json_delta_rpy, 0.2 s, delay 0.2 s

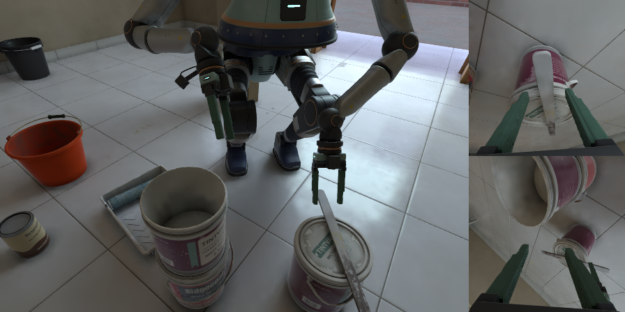R 403 -222 475, 65 12 -75, -72 44 -55, 60. L 450 66 252, 50 -5 -87, 13 99 2, 60. Camera 916 -275 819, -77 11 -62, 14 99 0

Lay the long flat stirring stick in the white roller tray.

{"left": {"position": {"x": -1.4, "y": 0.4, "z": -12.5}}}
